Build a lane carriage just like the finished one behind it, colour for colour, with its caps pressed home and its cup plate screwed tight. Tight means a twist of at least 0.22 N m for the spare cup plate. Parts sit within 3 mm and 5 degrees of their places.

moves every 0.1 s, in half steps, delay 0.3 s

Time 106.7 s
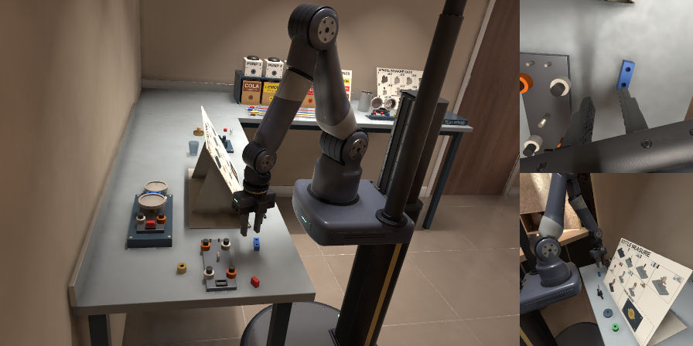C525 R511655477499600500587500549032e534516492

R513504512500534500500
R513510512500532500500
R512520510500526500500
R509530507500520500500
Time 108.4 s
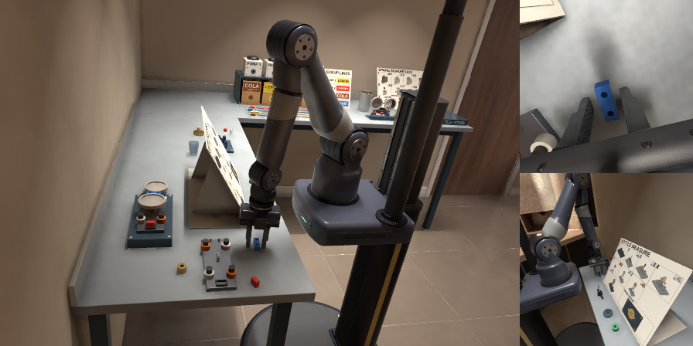C525 R516669481500600501600500505035e522526485

hold
hold
hold
hold
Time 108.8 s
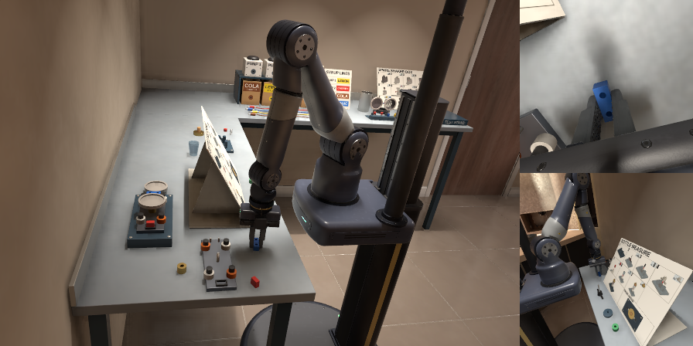C525 R516669481500600501600500505015e522526485

R501492502
R501484502
R501470502
R501458502
R501450502500492500500
R496450501500484500500
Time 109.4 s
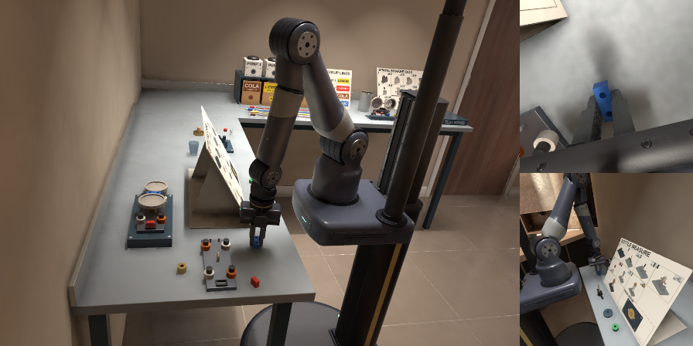C525 R516668481500600501600500505015e524525486

R493464498500474500500
R490480497500468500500
R490492497500466500500
R491494499500464500500
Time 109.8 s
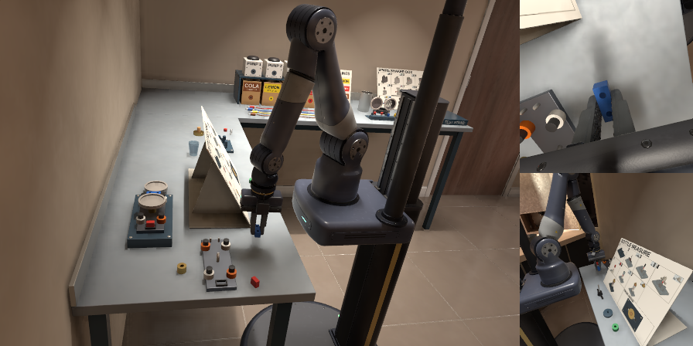C525 R515657481499600500599501513015e533517492

R491494499500464500500
R490496497500464500500
R490498497500464500500
R491498499500466500500
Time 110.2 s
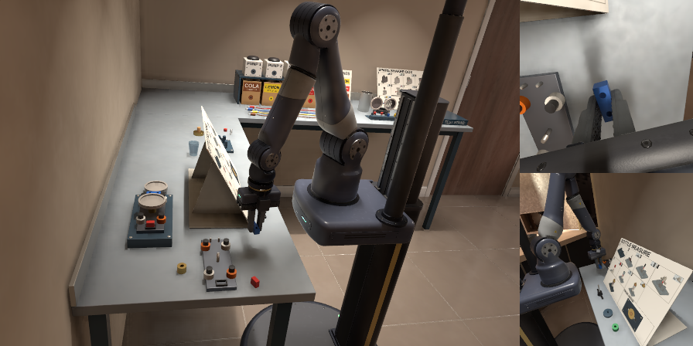C525 R513655481499600500592500539015e535515494

R491498499500466500500
R491498499500464500500
R490500497500464500500
R490500497500464500500
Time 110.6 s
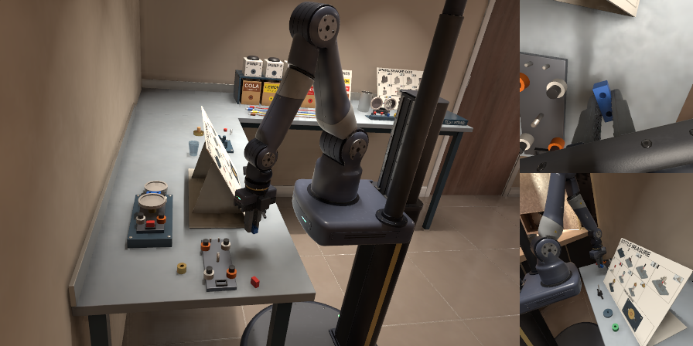C525 R511654480499600500578500562015e535515494

R489498498500464500500
R487498499500464500500
R487500499499466498500
R487500499500466500500
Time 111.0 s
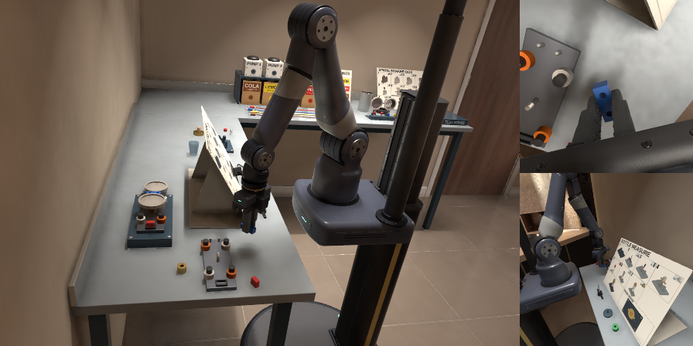C525 R509654479499600500561500579015e534516494

R482498498500464500500
R480498499500464500500
R470500500500466500500
R461500499498466501500
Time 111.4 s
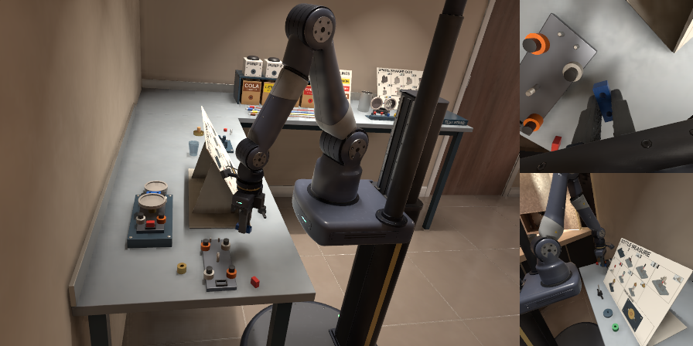C525 R505654478500600500534500594015e533517494

R454500502500466500500
R452500503500468500500
R454502502500472500500
R461506504501476502500
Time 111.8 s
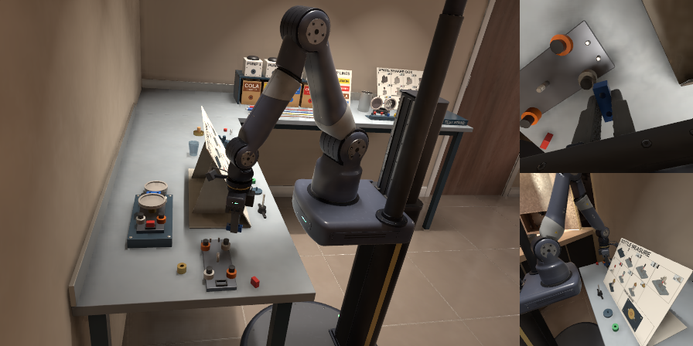C525 R498654478500600500507500600015e530518494

R471514502501480502500
R477524502500484500500
R488526502
R497524503
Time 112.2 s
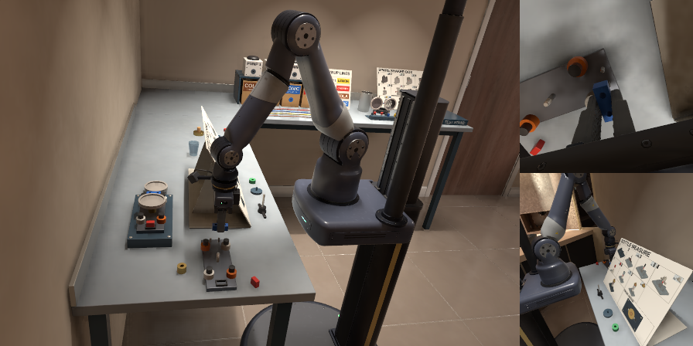C525 R488655479500600500487500599015e525521495

R501518502
R500510500
hold
hold
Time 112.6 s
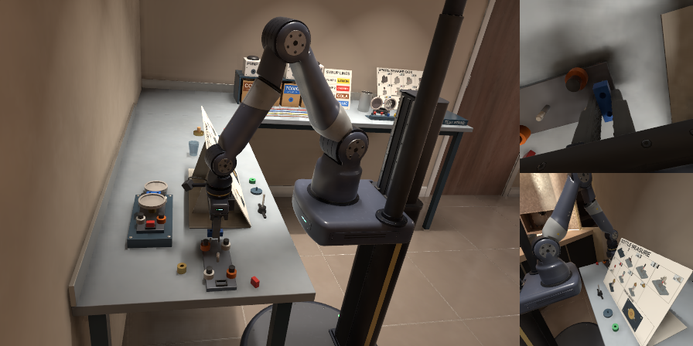C525 R486661479500600500482500598015e519525493

hold
R501500502
hold
R503502503
R503504503
R501504504
R501504504
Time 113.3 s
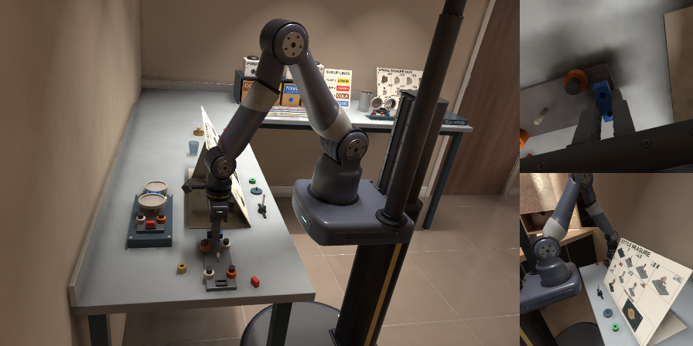C525 R486662479500600500482500598015e518526493

R501504502
R503504501
R503504501
R501504502
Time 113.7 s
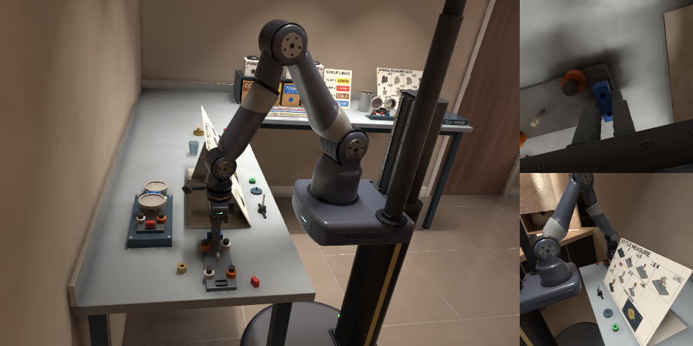C525 R486663479500600500482500598015e518527493

R501504502
R501504502
R501504502
R501504502
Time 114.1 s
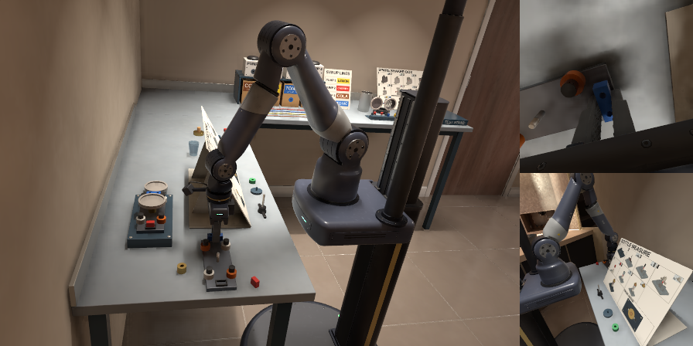C525 R486664479500600500482500598015e517528492

R501504502
R501504502
hold
R501502502
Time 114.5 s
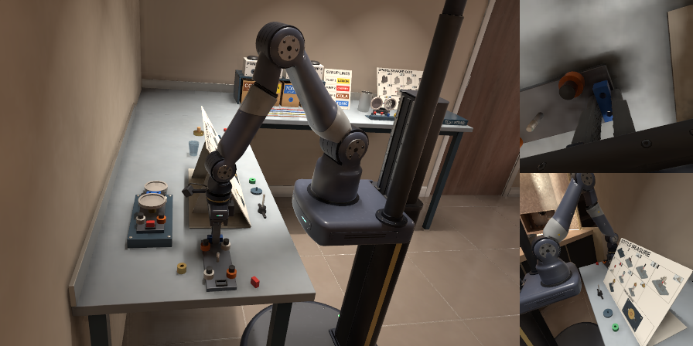C525 R486665479500600500482500598015e516529492

hold
R501498502
hold
hold
hold
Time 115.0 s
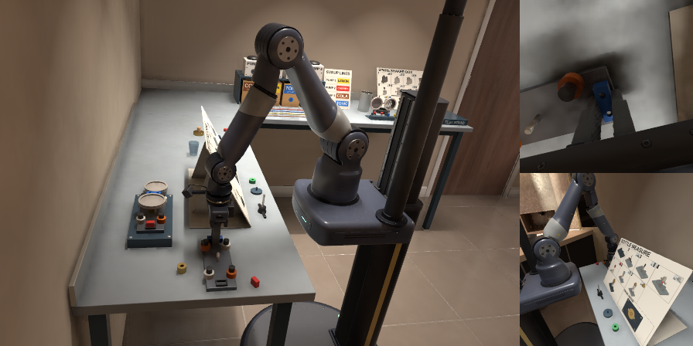C525 R486666479500600500482500598015e516529492

hold
hold
R501500502500500500514
R501500502500498500511
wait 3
R503494501
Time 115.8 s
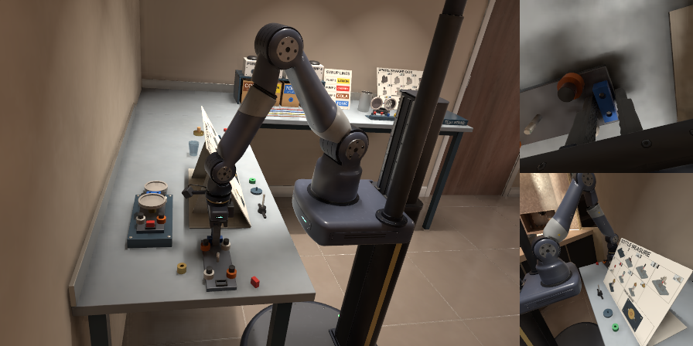C525 R486666479500600500481500598029e515529492

R503486501
R501474502
R501462502
R503462501
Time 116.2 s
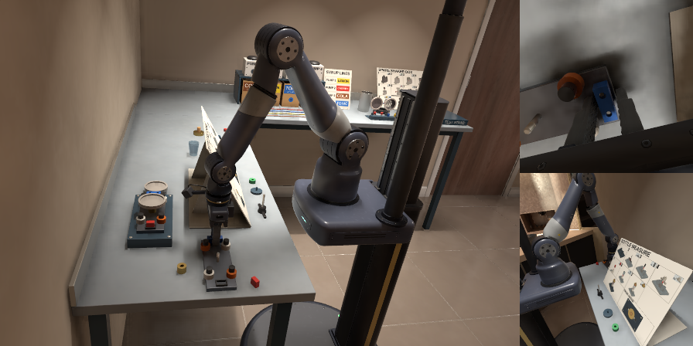C525 R486666479500600500481500598026e516529492

R503470501
R501484502
hold
hold
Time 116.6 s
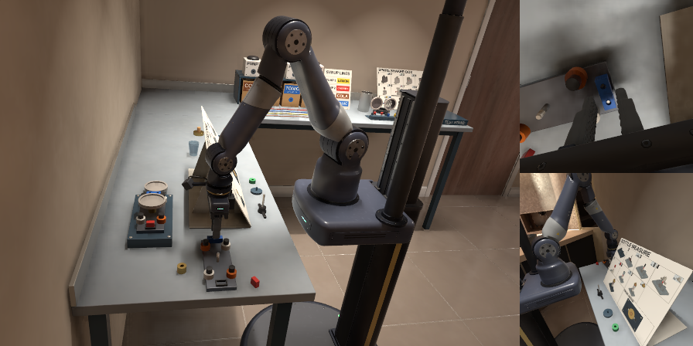C525 R486659479500600500481500598026e521524494

hold
R504500499498504501500
R508500493498508501500
R513498484500514500500
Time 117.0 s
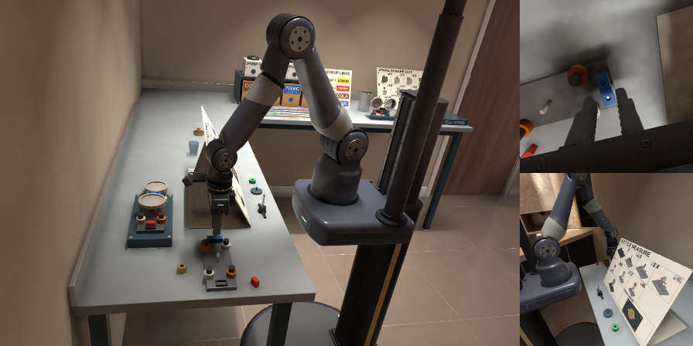C525 R486657479500600500481500598026e522523495

R519498478500520500500
R525498469500526500500
R531498463500532500500
R534498460500534500500
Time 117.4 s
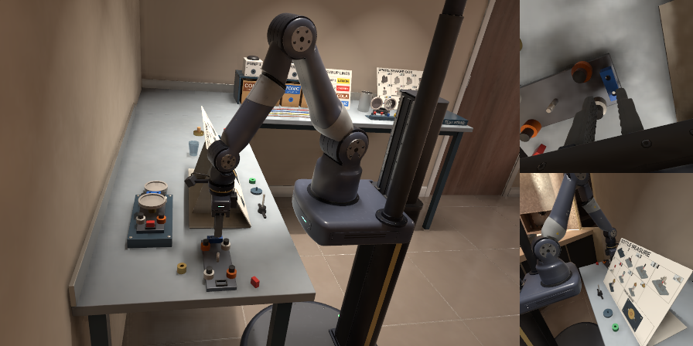C525 R488657477500600500489500599026e523523493

R533498458500534500500
R532498460500534500500
R532498460498534501503
R532498460498534501500
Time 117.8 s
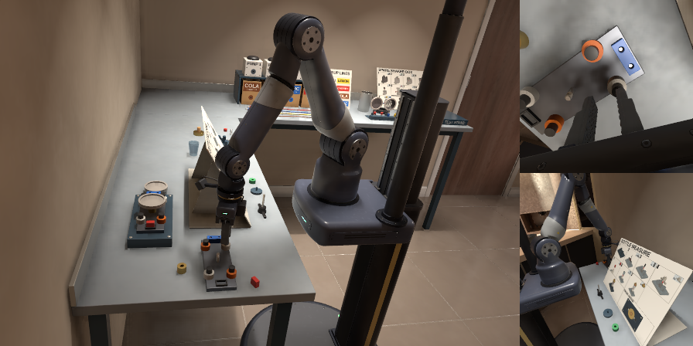C525 R495657468500600500513500599026e526522488

R532496460499534498500
R532498460499534498500
R532498460500534500500
R532498460500534500500
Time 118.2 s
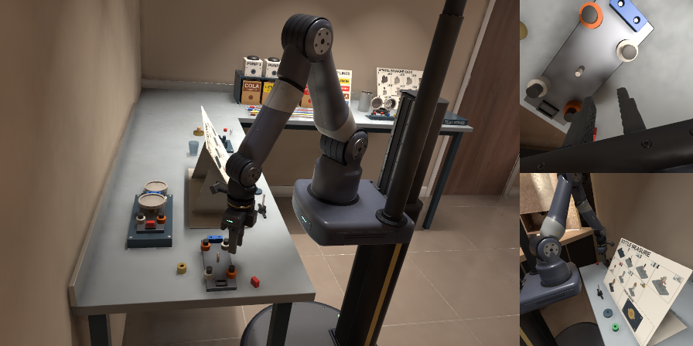C525 R502657459499600500539500592029e531522483

R531498463498534501500
R531500463498532501500
R528504466500530500500
R523514470499526498500
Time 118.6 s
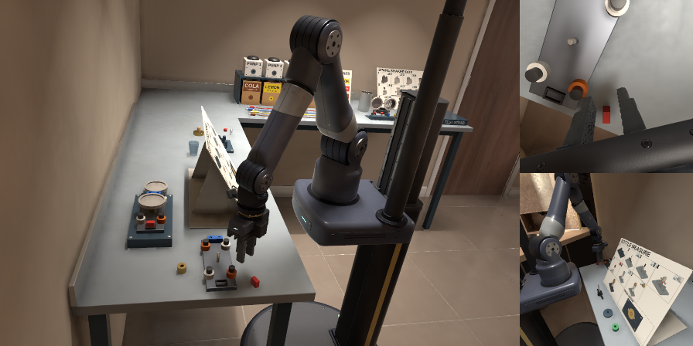C525 R508656451500600501558500581029e535522478

R519524476499520498500
R512532487500514500500
R506536493
R502532499
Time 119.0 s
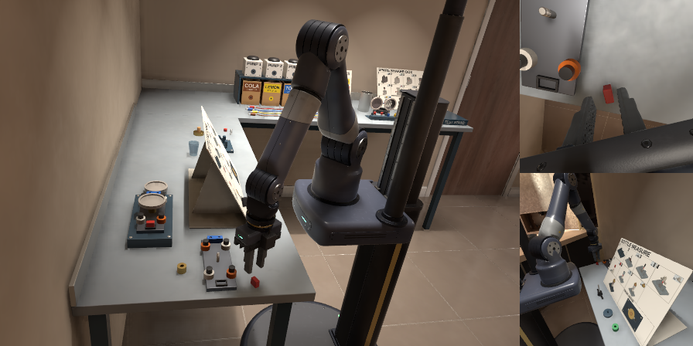C525 R514659442500600500577500564029e538524472

R501524502498500501500
R501516504
R501508502
R501504502
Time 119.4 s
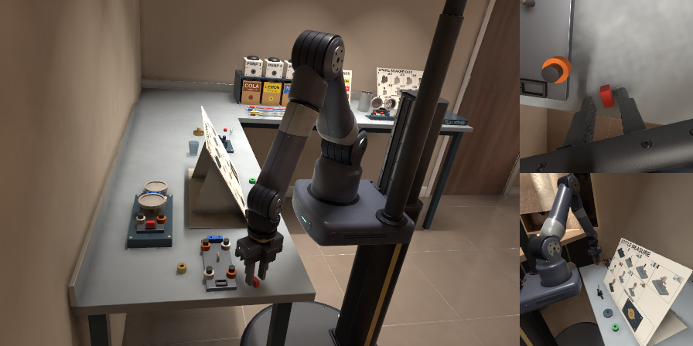C525 R515666440500600501579500561029e536529467

hold
hold
R499498503500500500471
hold
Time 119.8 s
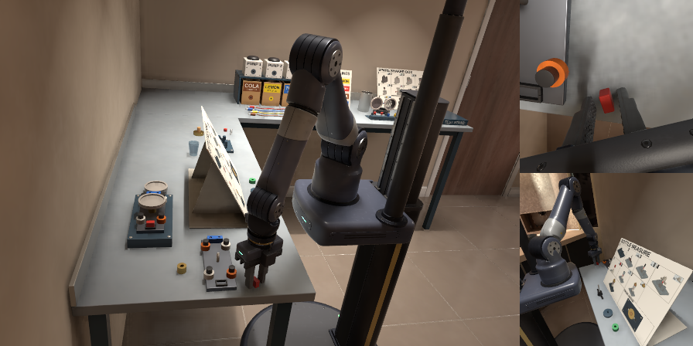C525 R515668440499600500580500561029e534531465

hold
hold
hold
hold
hold
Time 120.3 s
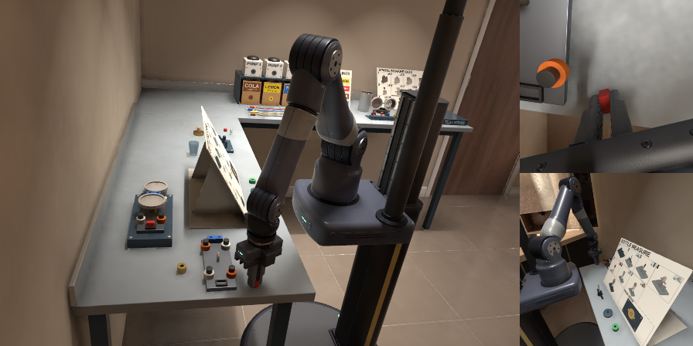C525 R515668440500600500580500561012e534531465

hold
R501494504
R501486504
R501472502
R501462502
R498454501500492500500
R495454498500484500500
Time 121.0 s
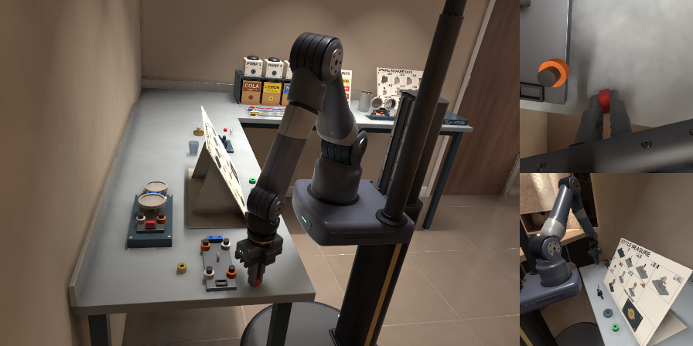C525 R515667440499600500580500561011e535530466

R490466497500476500500
R487482499500468500500
R487492499500466500500
R488494496500466500500
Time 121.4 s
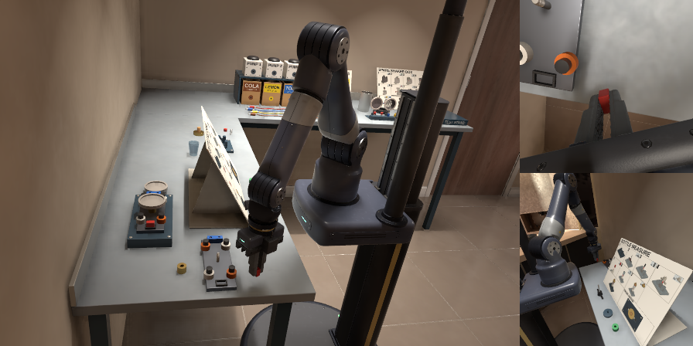C525 R515658440499600500576500565011e539524471

R486496497500466500500
R487498499500466500500
R487500499500466500500
R486498497500466500500
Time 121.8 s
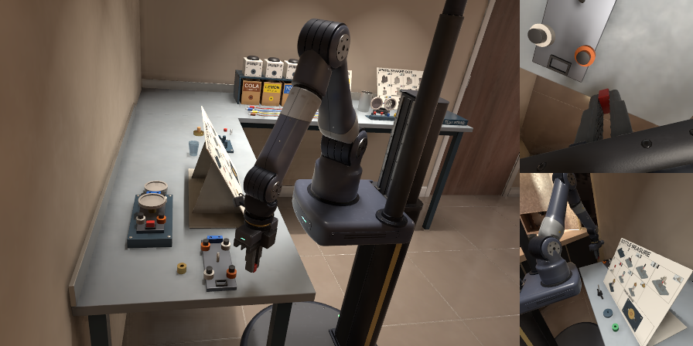C525 R512655439499600500557500582011e539523472

R484498497500466500500
R482498498500466500500
R478498498500466500500
R475498496498468501500
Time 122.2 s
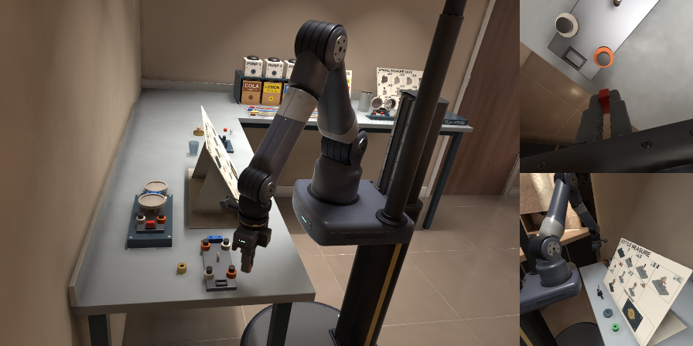C525 R509655438500600500534500594011e537524472

R471500498498470501500
R467500497500470500500
R470502499500474500500
R472504500500476500500
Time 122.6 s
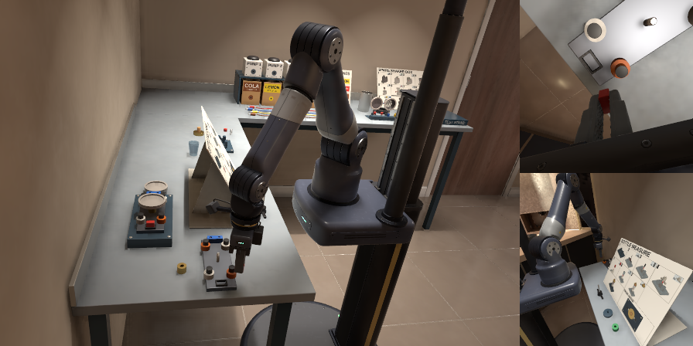C525 R504655437500600500509500600011e535525472

R477512500500480500500
R483520500500486500500
R489524500
R498522501
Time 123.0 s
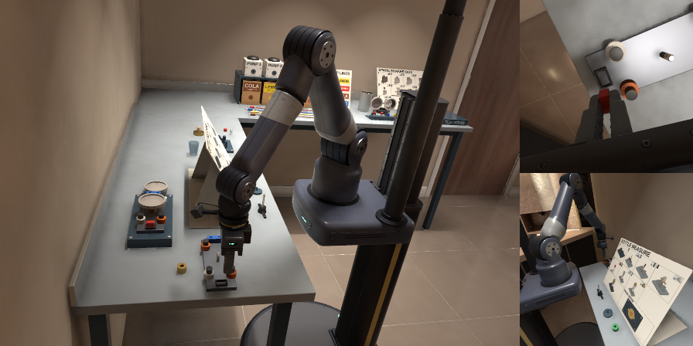C525 R497656436500600500488500599011e531528472

R501516502
R501508502
R501502502
hold
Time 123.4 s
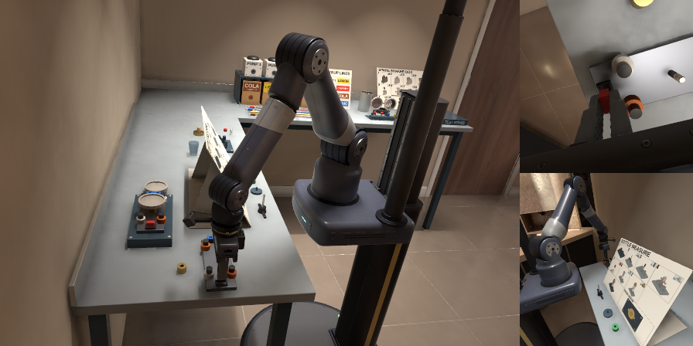C525 R494661436500600500481500598011e527532470

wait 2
R501500504
R503502503
R503504503
hold
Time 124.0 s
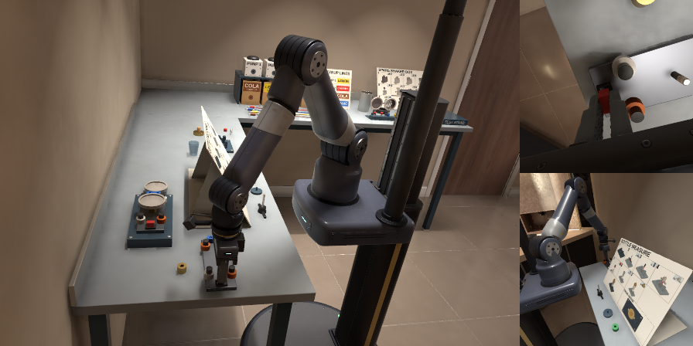C525 R494662436500600500482500598011e527533469

R501502502
R501502502
R501502502
R501502502
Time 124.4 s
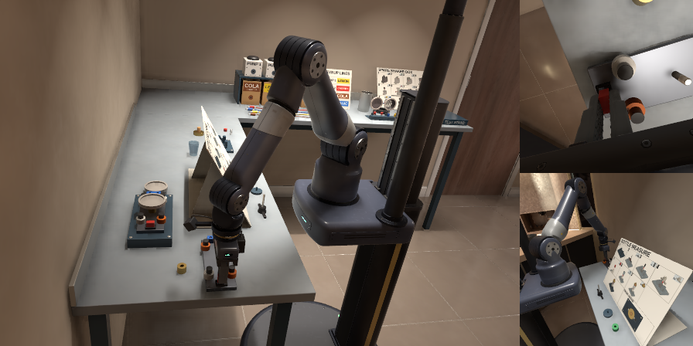C525 R495663436500600500482500598011e527533469

R501504502
hold
R501502502
R501502502
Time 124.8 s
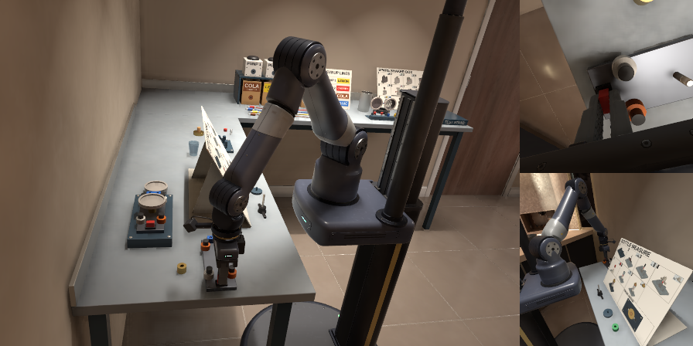C525 R495664436500600500482500598011e526534469

R501504504
hold
R501502502
hold
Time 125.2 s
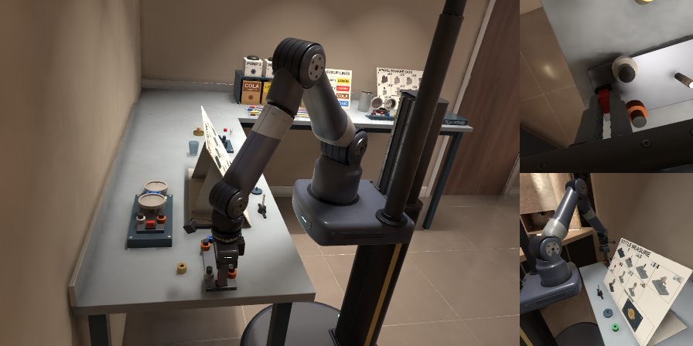C525 R495665436500600500482500598011e526534468

R501498502
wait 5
R501498502500500500515
R501498502500500500511
hold
